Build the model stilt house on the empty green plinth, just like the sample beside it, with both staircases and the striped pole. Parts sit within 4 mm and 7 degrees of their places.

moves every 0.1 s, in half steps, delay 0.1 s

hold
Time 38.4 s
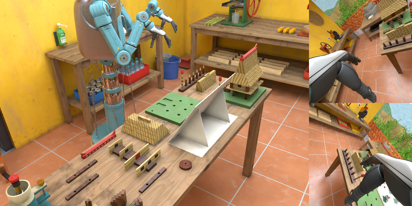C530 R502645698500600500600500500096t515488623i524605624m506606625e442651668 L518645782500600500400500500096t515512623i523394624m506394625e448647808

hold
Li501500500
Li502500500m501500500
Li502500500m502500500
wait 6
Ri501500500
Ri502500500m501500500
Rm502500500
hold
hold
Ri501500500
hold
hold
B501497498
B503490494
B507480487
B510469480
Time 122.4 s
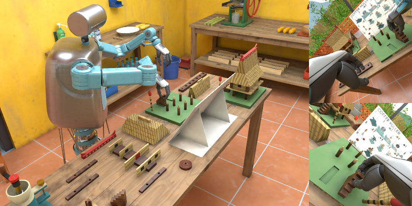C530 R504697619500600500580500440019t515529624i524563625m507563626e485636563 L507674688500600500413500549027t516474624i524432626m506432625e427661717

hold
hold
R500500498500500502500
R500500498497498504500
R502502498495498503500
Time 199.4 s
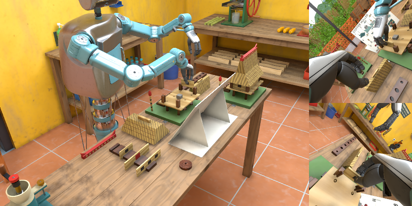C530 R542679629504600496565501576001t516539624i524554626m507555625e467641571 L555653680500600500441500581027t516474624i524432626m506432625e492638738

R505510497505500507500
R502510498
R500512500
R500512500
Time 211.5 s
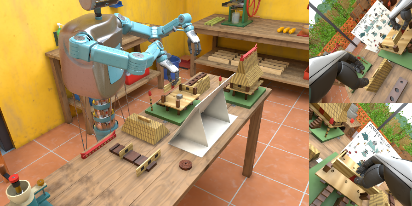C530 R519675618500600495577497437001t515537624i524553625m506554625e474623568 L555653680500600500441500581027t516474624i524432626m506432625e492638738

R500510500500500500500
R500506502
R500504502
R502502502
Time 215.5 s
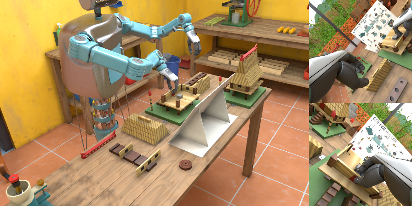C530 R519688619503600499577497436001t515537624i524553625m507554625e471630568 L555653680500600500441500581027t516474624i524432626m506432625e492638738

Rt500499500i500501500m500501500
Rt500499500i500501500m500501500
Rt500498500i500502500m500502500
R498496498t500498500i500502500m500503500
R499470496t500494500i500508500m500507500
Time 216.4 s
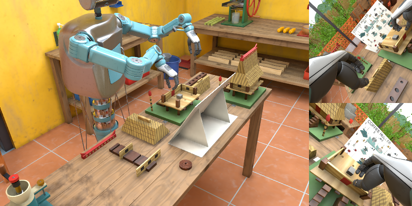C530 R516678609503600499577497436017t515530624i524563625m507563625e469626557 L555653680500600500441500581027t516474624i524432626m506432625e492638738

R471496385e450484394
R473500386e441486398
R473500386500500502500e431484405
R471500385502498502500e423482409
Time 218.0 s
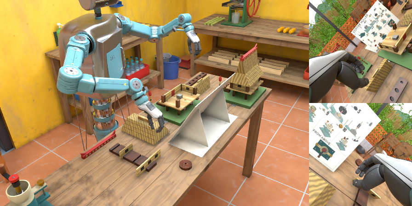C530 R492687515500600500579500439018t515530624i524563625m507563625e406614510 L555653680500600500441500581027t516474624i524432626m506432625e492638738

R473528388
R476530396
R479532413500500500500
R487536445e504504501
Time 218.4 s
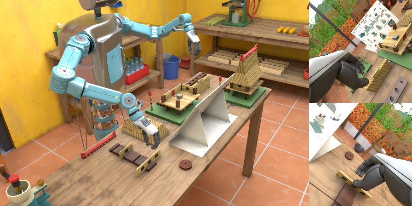C530 R487693494500600500580501439018t515530624i524563625m507563625e402614510 L555653680500600500441500581027t516474624i524432626m506432625e492638738

R494536475e514504500
R499524494
hold
hold
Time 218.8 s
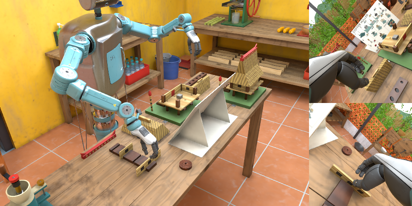C530 R486698491500600500580500439018t515530624i524563625m507563625e403614510 L555653680500600500441500581027t516474624i524432626m506432625e492638738

hold
R498522502
R493544503t500503500i500497500m500498500
R493548503t500505500i500495500m500496500
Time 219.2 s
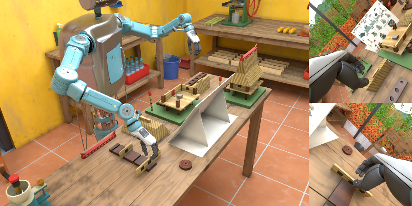C530 R486703491500600500579500439017t515531624i524562625m507562625e405616510 L555653680500600500441500581027t516474624i524432626m506432625e492638738

R496534501t500505500i500495500m500496500
R498518500t500505500i500495500m500495500
Rt500505500i500495500m500495500
Rt500505500i500495500m500495500
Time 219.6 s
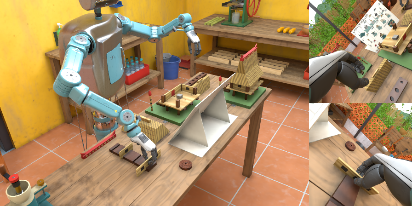C530 R485707491500600500579500439005t515537625i524556626m507557625e406618510 L555653680500600500441500581027t516474624i524432626m506432625e492638738

Rt500501500i500496500m499495500
R500500500t500504498i499498499m499499499
Rt501509497i499496498m499498498
Rt502515495i498495497m500496497
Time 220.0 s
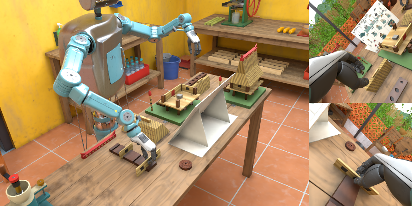C530 R485707491500600500579500439003t515537624i524555626m506555625e406618510 L555653680500600500441500581027t516474624i524432626m506432625e492638738

Ri498494497
Ri498493498m500494498
R502484500t501512496i499493498
R504456503m499494497
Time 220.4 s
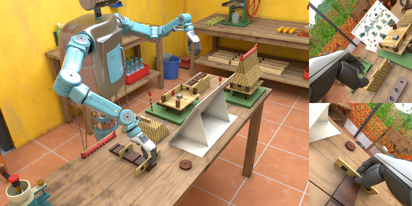C530 R485707491500600500579500439001t515538624i524555626m507555625e406617510 L555653680500600500441500581027t516474624i524432626m506432625e492638738

R511436518
R524432547
R535442575
R542452595
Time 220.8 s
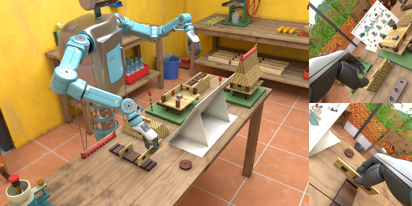C530 R490693500500600500579500439001t515538624i524554626m506555625e404614510 L555653680500600500441500581027t516474624i524432626m506432625e492638738

R545460601
R547462600e554500505
R548462598e560496506
R546460595
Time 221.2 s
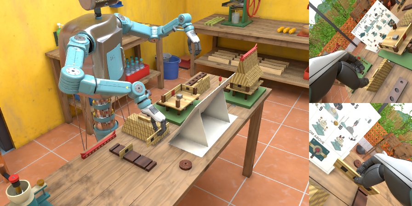C530 R500685521500600500579500439001t515538624i524554626m506555625e414614511 L555653680500600500441500581027t516474624i524432626m506432625e492638738

R544462597
R546462597
R545464599
R547468600e585498535
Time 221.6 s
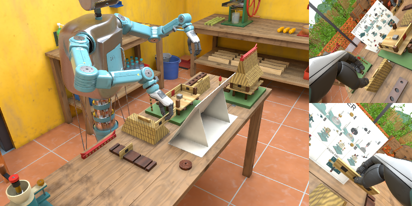C530 R509677541500600500579500439001t515538624i524554626m506555625e429615515 L555653680500600500441500581027t516474624i524432626m506432625e492638738

R547474602e590498544
R549478604e590500552
R549482604e589504562
R549484602e584502567
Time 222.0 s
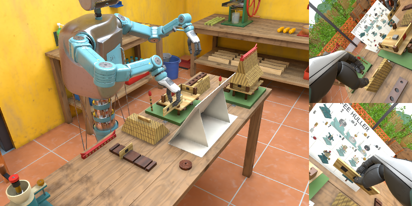C530 R519672562500600500579500439001t515538624i524554626m506555625e448615525 L555653680500600500441500581027t516474624i524432626m506432625e492638738

R549486602e578502575
R549486604500500500500e575500582
R547486604e568500587
R547488602e561500590
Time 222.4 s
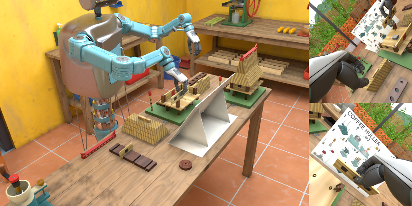C530 R529669584499600500579501439001t515538624i524554626m506555625e464615542 L555653680500600501441500581027t516474624i524432626m506432625e492638738

R544496595e551498588
R539506588
R527518568
R514530537
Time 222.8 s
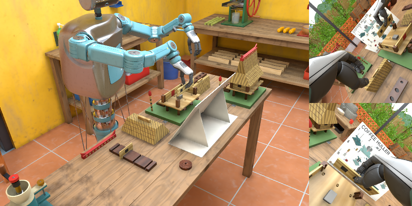C530 R537670602499600500579501439001t515538624i524554626m506555625e473616559 L555653680500600500441500581027t516474624i524432626m506432625e492638738

R504530511
R500518500
hold
hold
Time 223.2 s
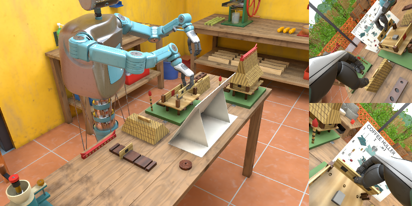C530 R538674603500600500579500439001t515538624i524554626m506555625e473619561 L555653680500600500441500581027t516474624i524432626m506432625e492638738

R500500500500502500500
hold
hold
hold
R500500498503500496500
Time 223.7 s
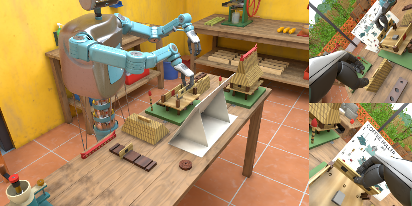C530 R538674603500600500579501438001t515538624i524554626m506555625e473619561 L555653680500600500441500581027t516474624i524432626m506432625e492638738

R500500498505502493500
R498500498506502491500
R498502500504502490500
R500504500
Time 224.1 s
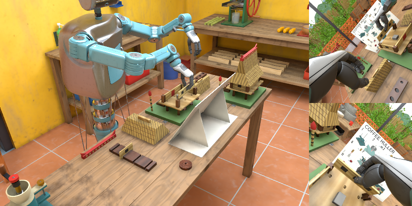C530 R538675603506600503578498437001t515538624i524554626m506555625e472620559 L555653680500600500441500581027t516474624i524432626m506432625e492638738

R500508500
R500510498
R500510498
R498506498
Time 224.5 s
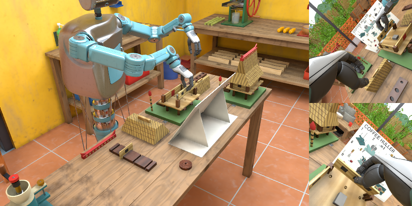C530 R538676603506600504578497437001t515538624i524555626m506555625e471621559 L555653680500600500441500581027t516474624i524432626m506432625e492638738

R496504497t500512496i498492497m500495498
hold
hold
hold
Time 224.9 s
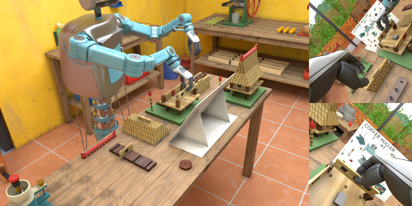C530 R538677603506600504578497437001t515538624i524554626m507555625e471621558 L555653680500600500441500581027t516474624i524432626m506432625e492638738

hold
R498502498
R496504497500498498500
R496508497
R500510500
R502510502497500504500
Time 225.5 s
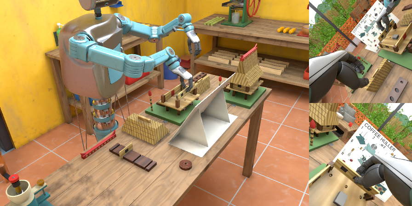C530 R537678602507600504578497438001t515538624i524554626m507555625e471622557 L555653680500600500441500581027t516474624i524432626m506432625e492638738

R504510503495500505500
R504510503493500505500
R504510503495500503500
R502510502
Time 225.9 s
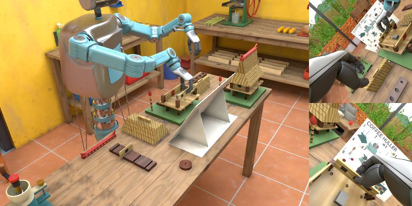C530 R538680603504600500578497438001t515538624i524554626m507555625e472623561 L555653680500600500441500581027t516474624i524432626m506432625e492638738

R500512500
R500512500
R500512500
R500510502
